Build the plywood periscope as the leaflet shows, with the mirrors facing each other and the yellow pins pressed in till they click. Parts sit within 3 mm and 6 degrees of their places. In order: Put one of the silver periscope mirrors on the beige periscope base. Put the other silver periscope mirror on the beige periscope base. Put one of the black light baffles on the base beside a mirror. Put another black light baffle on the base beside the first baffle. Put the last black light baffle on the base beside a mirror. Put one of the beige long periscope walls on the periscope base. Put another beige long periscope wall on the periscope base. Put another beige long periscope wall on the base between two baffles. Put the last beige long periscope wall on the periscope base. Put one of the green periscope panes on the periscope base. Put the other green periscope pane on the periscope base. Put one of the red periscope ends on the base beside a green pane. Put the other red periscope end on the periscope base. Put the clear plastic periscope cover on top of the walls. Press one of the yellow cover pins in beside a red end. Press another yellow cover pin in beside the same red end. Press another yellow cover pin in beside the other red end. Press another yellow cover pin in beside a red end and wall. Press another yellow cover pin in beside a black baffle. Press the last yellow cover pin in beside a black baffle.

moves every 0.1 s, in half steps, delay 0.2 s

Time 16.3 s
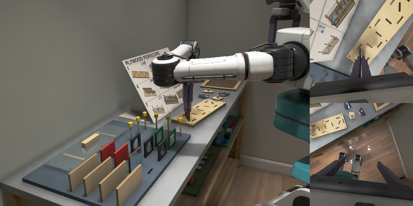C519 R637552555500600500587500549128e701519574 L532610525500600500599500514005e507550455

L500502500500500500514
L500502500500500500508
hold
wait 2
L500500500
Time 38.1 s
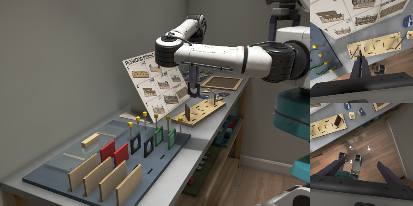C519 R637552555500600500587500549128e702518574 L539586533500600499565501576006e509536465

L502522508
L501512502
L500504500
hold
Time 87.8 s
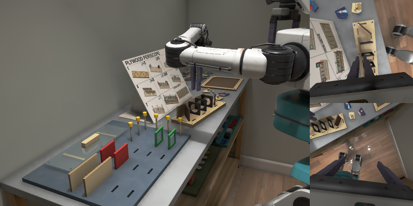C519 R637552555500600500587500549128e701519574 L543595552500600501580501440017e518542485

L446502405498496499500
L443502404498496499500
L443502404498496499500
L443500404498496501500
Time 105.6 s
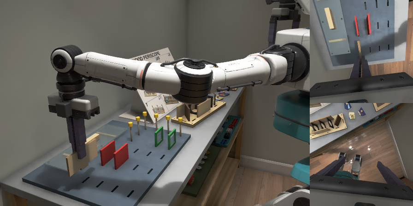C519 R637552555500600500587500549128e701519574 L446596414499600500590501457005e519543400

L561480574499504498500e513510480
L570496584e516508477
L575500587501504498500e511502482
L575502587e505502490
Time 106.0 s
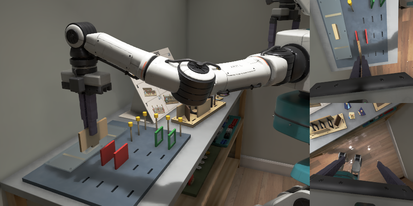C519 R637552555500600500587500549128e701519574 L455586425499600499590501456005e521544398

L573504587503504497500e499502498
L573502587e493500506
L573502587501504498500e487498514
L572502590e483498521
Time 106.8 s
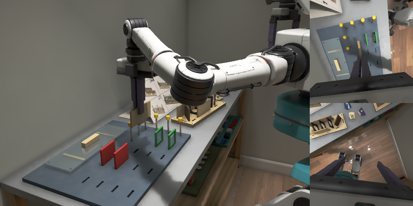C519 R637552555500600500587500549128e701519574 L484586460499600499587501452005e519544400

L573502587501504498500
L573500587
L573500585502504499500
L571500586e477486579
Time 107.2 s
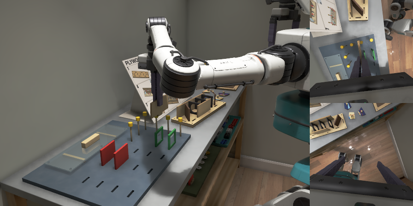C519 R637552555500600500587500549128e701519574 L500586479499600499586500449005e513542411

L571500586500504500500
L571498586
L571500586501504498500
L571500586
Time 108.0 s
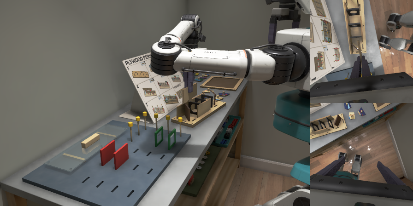C519 R637552555500600500587500549128e701519574 L534586519500600499583500444005e507538452

L571500586502504499500e537490598
L571502586e544490594
L570500584502504499500
L564500577
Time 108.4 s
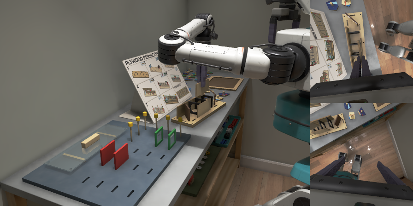C519 R637552555500600500587500549128e701519574 L549586537500600499582500442005e513535474

L558502571
L545512556502502501500
L530524539
L514528521502502499500
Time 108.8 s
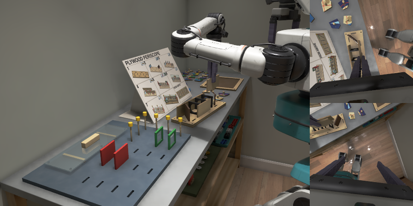C519 R637552555500600500587500549128e701519574 L562586552500600499581499441005e525534492

L504524507
L501512502
hold
L500500500
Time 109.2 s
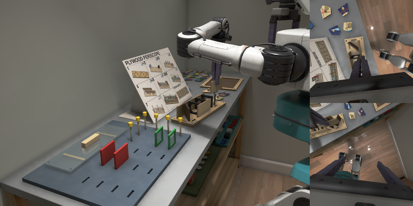C519 R637552555500600500587500549128e701519574 L568591560500600500580500440005e529536497

hold
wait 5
L504518501
L508538500
L504552499
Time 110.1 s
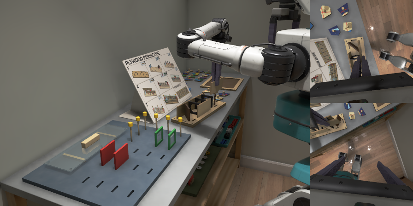C519 R637552555500600500587500549128e701519574 L568592560500600500580500440005e529536497

L498556499
L496550499
L496538501
L496526501
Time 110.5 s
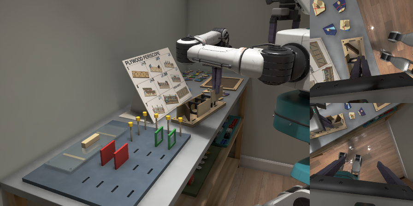C519 R637552555500600500587500549128e701519574 L569602560500600500580500440005e528541497

L498520499
L499516498
L500514500
L501508502
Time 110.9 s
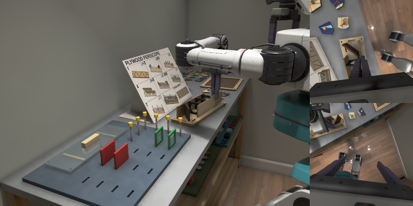C519 R637552555500600500587500549128e701519574 L568608560500600500580500440005e528544497

hold
L500504500
hold
L500504500500500500514
L500504500500500500508
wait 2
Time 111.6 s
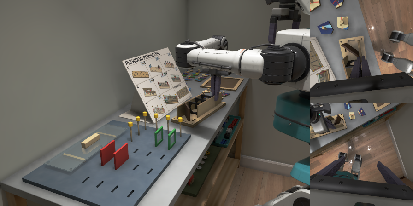C519 R637552555500600500587500549128e701519574 L568610560500600500580500440005e527545497

hold
hold
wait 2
L500478500
L500456500
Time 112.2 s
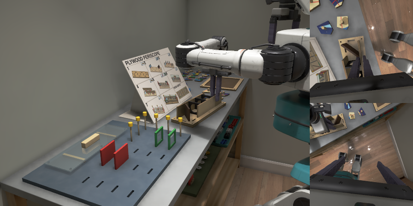C519 R637552555500600500587500549128e701519574 L568611560500600500580500440013e527545497

L496436495
L491432482500500500504
L473448456500496500500
L456474427
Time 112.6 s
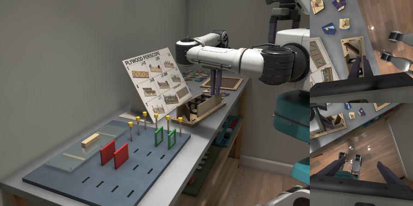C519 R637552555500600500587500549128e701519574 L568604559500600500580500440013e527541496

L447490411498494499500
L447496409498494499500
L446502407498494501500
L446502407498494501500
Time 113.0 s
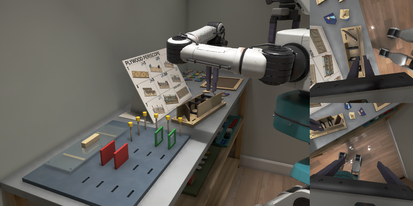C519 R637552555500600500587500549128e701519574 L559595545500600500582500442017e518539484

L446502407498494499500
L446502407498494499505e472500389
L446502405498494501500
L446500407498494501503
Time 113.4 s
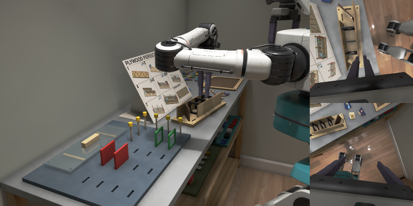C519 R637552555500600500587500549128e701519574 L548594525500600501584500446017e509540462

L446500407
L444500408498494501505
L444500408498494501500
L446502407498494501503
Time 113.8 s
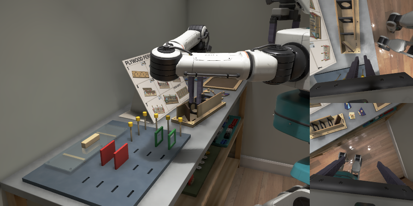C519 R637552555500600500587500549128e701519574 L536595505500600501586500449022e506541437

L447502409498494501500
L447500411498494501500
L451502416498494501500
L455508425
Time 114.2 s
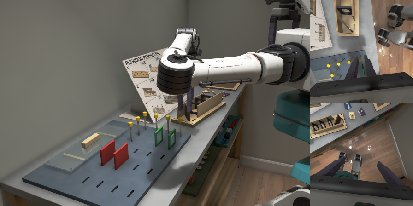C519 R637552555500600500587500549128e701519574 L525595488500600501588501453023e512543412

L467520445500498500500e533508449
L480532466500498500500e523508466
L489530484e512502484
L496522495498498501500e503498495
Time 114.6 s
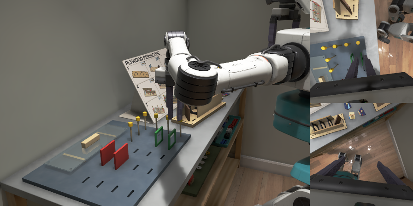C519 R637552555500600500587500549128e701519574 L514597469500600501590500456023e522544396

L499512498
L500504500
hold
hold
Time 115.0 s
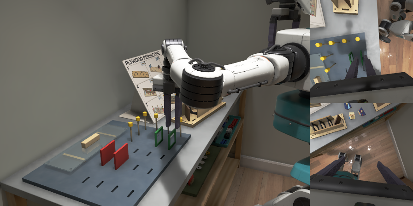C519 R637552555500600500587500549128e701519574 L513602467500600500590500457023e524544393

hold
L500518500
L500536500500502500500
L500542500
L500538500
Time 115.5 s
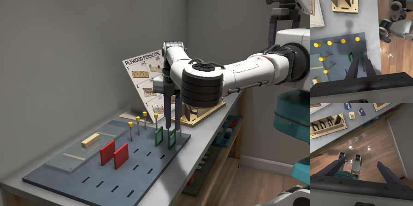C519 R637552555500600500587500549128e701519574 L513603467500600500590500457023e524544393

L500522500
hold
L500500500
L500500500500500500477
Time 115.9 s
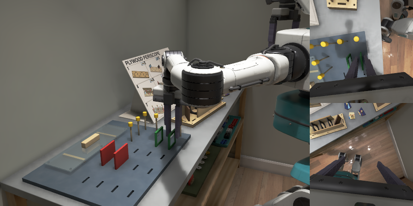C519 R637552555500600500587500549128e701519574 L513611467500600500590500456023e524543393

hold
hold
hold
hold
hold
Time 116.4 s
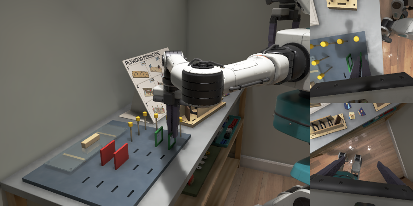C519 R637552555500600500587500549128e701519574 L513611467500600500590500456005e524543393

L500478500
L500452500
L500432500
L501422502
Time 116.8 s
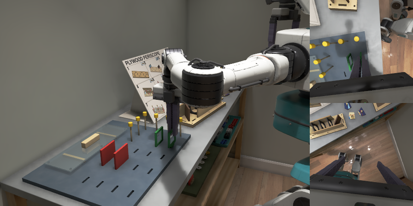C519 R637552555500600500587500549128e701519574 L513608467500600500590500456005e524543393

L505420511
L513426523500502500500
L526448553500506500500
L537474579499508498500
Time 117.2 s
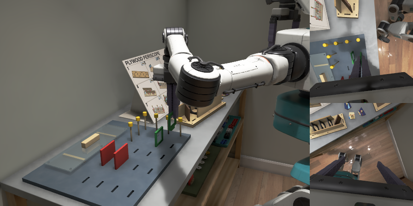C519 R637552555500600500587500549128e701519574 L514591469500600500590501456005e522543395

L543492592498510499500
L546500593500510500500
L546502595502510499500e469488601
L546500595502510499500e476484605
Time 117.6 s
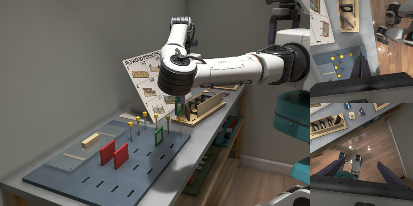C519 R637552555500600500587500549128e701519574 L522586485500600499587500450005e512542413

L544498594502510499500e484486603
L543500592502508499500e492490602
L542502586502508501500e499492596
L536504575502508501500e505492582
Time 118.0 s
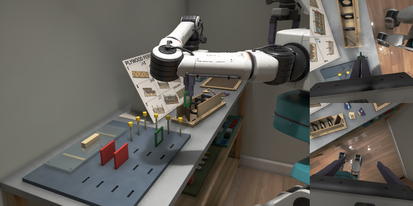C519 R637552555500600500587500549128e701519574 L532586506500600499583499444005e506540436

L527516557502506499500
L517526537502504499500
L507526519
L504522507
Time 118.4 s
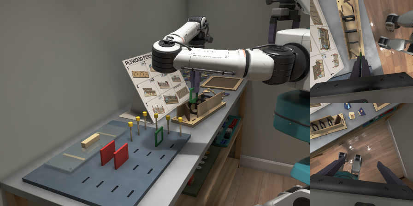C519 R637552555500600500587500549128e701519574 L539588521500600499580500440005e507538454

hold
hold
hold
hold
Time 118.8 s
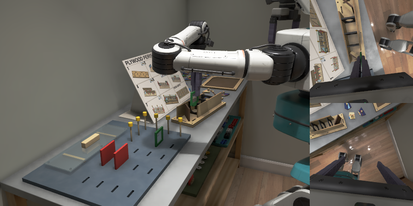C519 R637552555500600500587500549128e701519574 L540592522500600500580500440005e507540456

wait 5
L499520496
L500540494
L499552496
L501554502
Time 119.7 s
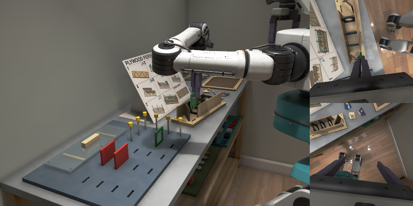C519 R637552555500600500587500549128e701519574 L540595522500600500580500440005e507541456

L499550504
L499538504
L501526502500500500500
L501520502
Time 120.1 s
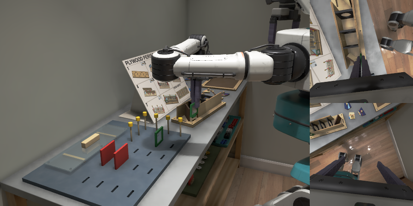C519 R637552555500600500587500549128e701519574 L540606522500600500580500440005e507545455

L500518500
L500514500
L500508500
hold
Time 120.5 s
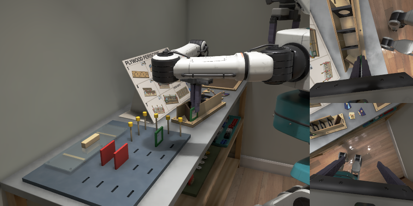C519 R637552555500600500587500549128e701519574 L540610522500600500580500440005e507547455

hold
L500504500500500500514
L500504500500500500508
hold
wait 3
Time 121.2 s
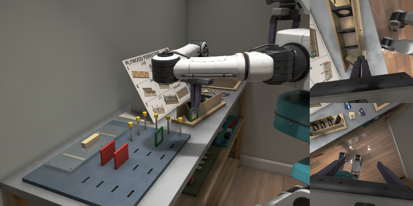C519 R637552555500600500587500549128e701519574 L540610522500600500580500440005e507547455

hold
hold
L500476500
L498452499
L493434492
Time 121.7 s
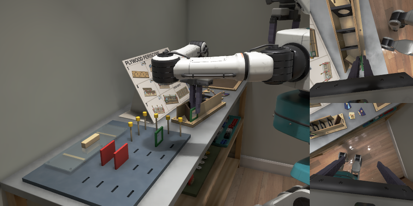C519 R637552555500600500587500549128e701519574 L540611522500600500580500440013e507548455

L483430478498498501506
L463450450498494501500
L445476424500492500505
L436494408499492498500
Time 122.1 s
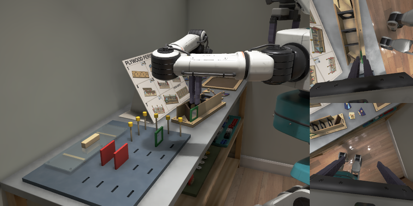C519 R637552555500600500587500549128e701519574 L539600521500600500580500440013e507543453

L433500407499490498507
L432502409500490500500
L432500409498490501504
L432500409498490501500
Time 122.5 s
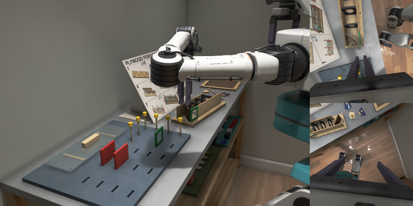C519 R637552555500600500587500549128e701519574 L525595502500600500584500446018e507543430

L435500411498490501505
L438502414498492501500
L444506422498492501500
L456518442500494500500e528504452
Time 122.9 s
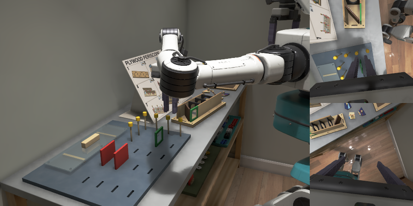C519 R637552555500600500587500549128e701519574 L510595482500600500588500452023e514543408

L470532461501496502500e520504469
L486532481499498502504e510502485
L496526493498498501500e503500495
L499514498500500500497
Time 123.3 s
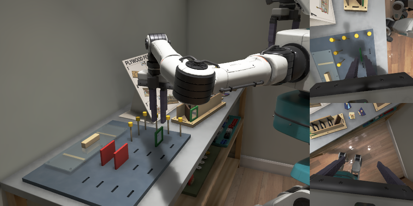C519 R637552555500600500587500549128e701519574 L501598470501600501590500456023e521543397

L500504500500500500500
hold
L500500500500500500507
L500500500
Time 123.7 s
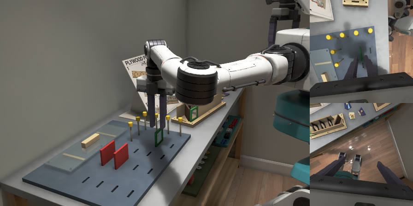C519 R637552555500600500587500549128e701519574 L500602468500600500590500456027e522543396

hold
hold
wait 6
L500518500
L500536500
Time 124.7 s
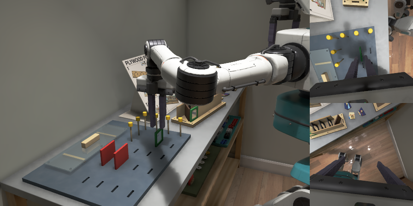C519 R637552555500600500587500549128e701519574 L500602468500600500590500456024e522543396

L500542500
L500536500
L500522500
hold
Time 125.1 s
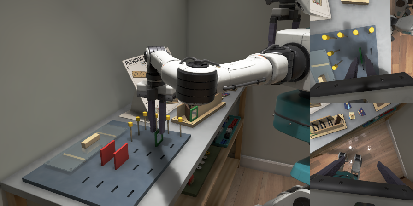C519 R637552555500600500587500549128e701519574 L500608468500600500590500456024e522543396

hold
L500500500500500500476
hold
hold
hold
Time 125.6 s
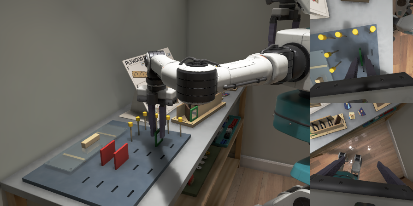C519 R637552555500600500587500549128e701519574 L500611468500600500590500456024e522543396

hold
hold
hold
hold
L500476500
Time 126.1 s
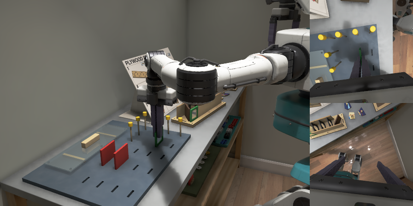C519 R637552555500600500587500549128e701519574 L500611468500600500590500456005e522543396

L500450500
L500430500
L501420502
L508418512
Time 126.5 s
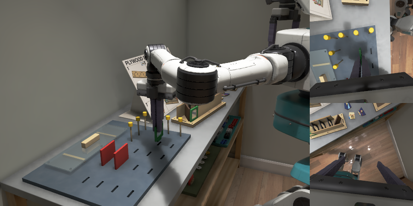C519 R637552555500600500587500549128e701519574 L500606468500600500590500456005e522543396

L517424530
L531450558498502501500
L544480581500506500500
L551496591500506500500
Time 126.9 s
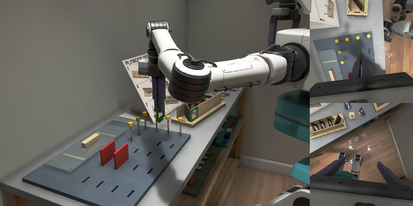C519 R637552555500600500587500549128e701519574 L502587473500600500590500456005e518543401

L553500595500504500500
L553500595502504499500e473492593
L553500595502506499500e479486592
L552500593502506499500
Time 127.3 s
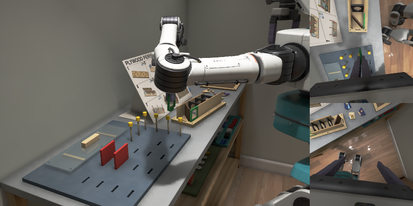C519 R637552555500600500587500549128e701519574 L513586493500600499588500453005e510542419

L552502593502506499500
L551500596502504499500
L551500596502504499500
L552500593502506499500
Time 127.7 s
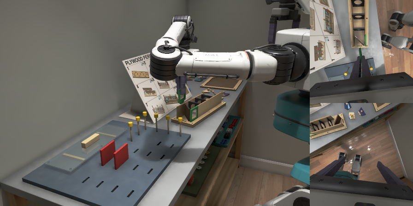C519 R637552555500600500587500549128e701519574 L523586510500600500586500449005e506540441

L552500593502506499500e522480596
L552500593e529468592
L553498595502504501500e534478590
L553500595502506501500e544484594
